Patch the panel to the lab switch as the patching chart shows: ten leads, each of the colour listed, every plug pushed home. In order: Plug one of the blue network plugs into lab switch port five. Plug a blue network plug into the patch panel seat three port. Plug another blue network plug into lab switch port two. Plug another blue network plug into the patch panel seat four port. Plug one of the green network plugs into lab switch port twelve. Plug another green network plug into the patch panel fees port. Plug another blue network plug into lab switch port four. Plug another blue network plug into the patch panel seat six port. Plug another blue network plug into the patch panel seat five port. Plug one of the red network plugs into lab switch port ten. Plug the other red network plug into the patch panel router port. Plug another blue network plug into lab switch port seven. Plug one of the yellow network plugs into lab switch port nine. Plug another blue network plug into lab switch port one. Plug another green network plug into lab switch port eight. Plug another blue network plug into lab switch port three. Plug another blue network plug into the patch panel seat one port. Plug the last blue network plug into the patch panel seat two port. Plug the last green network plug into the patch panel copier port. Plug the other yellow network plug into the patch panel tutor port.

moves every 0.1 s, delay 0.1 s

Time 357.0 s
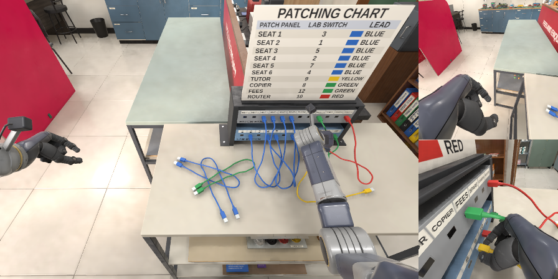C546 R607648393500577564600500501005t515530625i516557626m506544574r490540566l479539560e577620282 L411606337545585528554499416015t515474624i515431625m507457574r490460566l478461560e404617243 E500547

Rt506544477i509462474l501500497
Ri508462475m500500497r500500497
Rt505542478m500500497r500500497l501501498
Rm500500497l501500498
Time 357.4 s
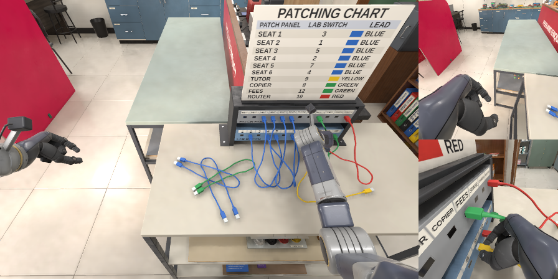C546 R606648393500577564600500501001t515534624i516555625m506544571r490540563l479539557e577620282 L411606337545585528553499416015t515474624i515431625m507457574r490460566l478461560e404617243 E500547

Rm500500497r500500497l500500498
R497499500500503501500i508461475m500500497r500500497l500500498
R494500500500506500500
R495499502500505500500t506541478m500500497r500501498l500501498
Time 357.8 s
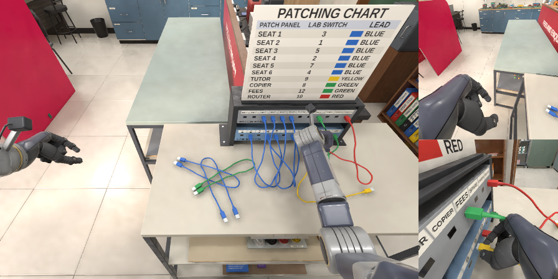C546 R606648393500577564600500499001t515535624i516556626m506544567r490540559l479540554e577619283 L411606337545585528553499416015t515474624i515431625m507457574r490460566l478461560e403617243 E500547

R497499505
R498499508
R498499510501499500500m500501498r499501499l500501499
R498500509
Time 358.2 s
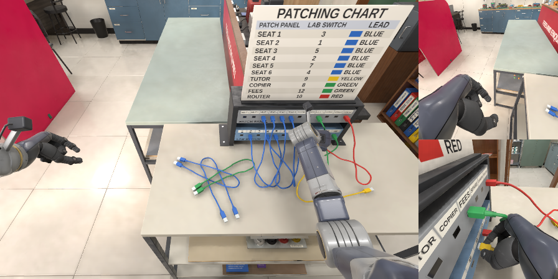C546 R605648394504577564600500494000t513536624i516558626m506544564r490541558l479541552e576618286 L411606337545585528554499416015t515474624i515431625m507457574r490460566l478461560e404617244 E500547

R498500505
R500500500501496500500t508539479r500501499
R502500496500494500500
R502500496500496500500
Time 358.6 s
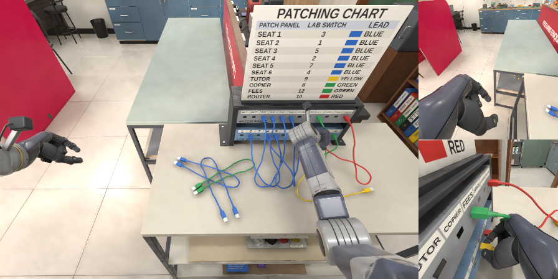C546 R606648395503577564600500496000t513537624i516559626m506545563r490542557l478542551e576618286 L411606337545585528553499416015t515474624i515431625m507457574r490460566l478461560e404617244 E500547

hold
hold
hold
hold
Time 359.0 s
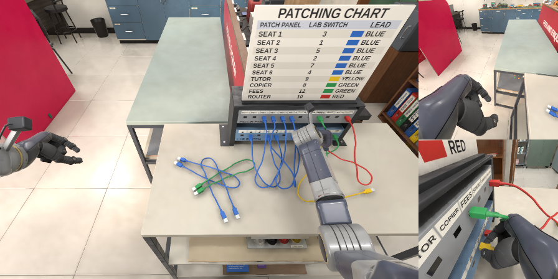C546 R606648394501576564600500499000t514537624i516559626m506545563r490542556l478542551e577619283 L411606337545585528554499416015t515474624i515431625m507457574r490460566l478461560e404617243 E500547

hold
Rt506535481i508462478m500500501r500501500 L505502499500503500500
Rt503519492i504478490m500501503r500500503l500500502 L511504499500506499500
Rt501499499i500499498m500497507r500498508l501498504 L519507498501510499500
R501499497t500492500i499507499m500498510l501498507 L526511498501513499500
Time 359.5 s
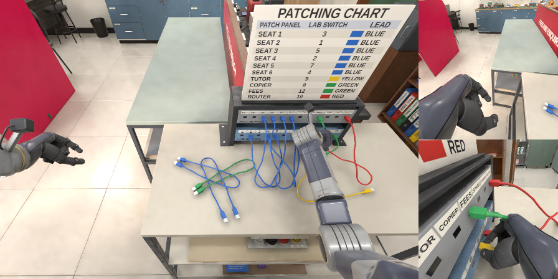C546 R606648394501576564600500499001t515536624i516558626m506545564r490542557l478542552e577619283 L414607337547584526550499413015t515474624i515431625m507457574r490460566l478461560e404618243 E500547

R501495495t500492501i499509500r500499503 L530513498501516498500
R500490492t500492500i499508500r500500502l500499504 L532513498501517498500
R495484487t500497500i500506500r500500502 L533513499501517498500e506504501
R490479482i500503500m500500501 L534514499501518497500
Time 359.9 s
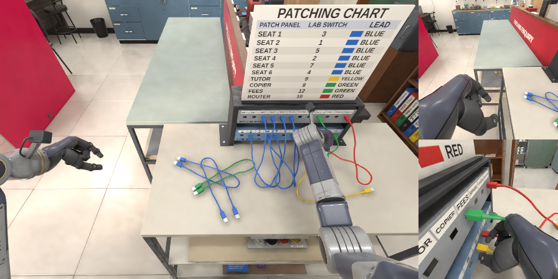C546 R606646392501577564600500499012t515527624i515566625m506543574r490540564l479539559e577620282 L426612336554583515529499404015t515474624i515431625m507457574r490460566l478461560e409621243 E500547

R484477480500499500500t500501500 L534514498500518497500
R481475479500497500500r500500501 L534514497500518498500
R483471481499495500500i500499500e501504491 L534514497500518498500
R489467482499493500500t500501500e505501494 L535515498500517497500
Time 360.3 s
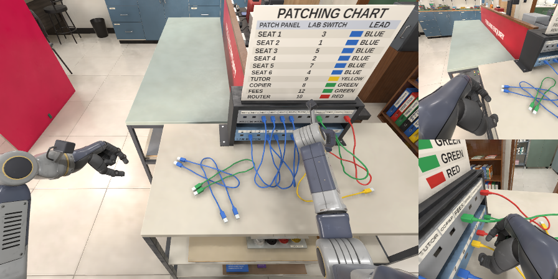C546 R600637384499576564600500501014t515527624i515569625m507543574r490540566l479539560e575624276 L442619335559581500501499400015t515474624i515431625m507457574r490460566l478461560e411623245 E500547

R495464483499490500500t501509498i501491498m500500498r500500499l500501499 L535515498500517497500
R499464482498488500500t500498500i500499500m499500500r499500500l501500500 L535515498500517498500
R501469480498487500500i500502501r500500501 L535514499500517498500
R502475478498485500500m500500501r500500501l500500501 L536514499500518498500e496495519
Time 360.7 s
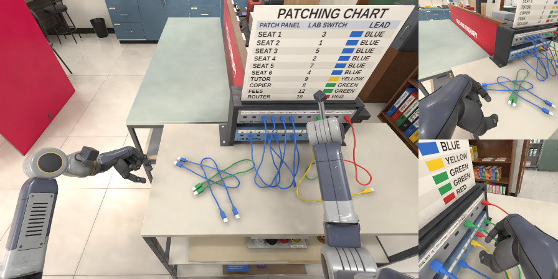C546 R596622376491578562599500514007t516531623i516564624m506543573r490540565l479539559e577624274 L457626334560579484475499403015t515474624i515431625m507457574r490460566l478461560e413623249 E500547

R502483475498483499500 L535514499499518498500e495494521
R502488472498482499500 L535514499499517498500e499495523
R501491471498481499500 L535514498499517498500e502495524
R501492472497481499500 L534514497499517498500e503494526
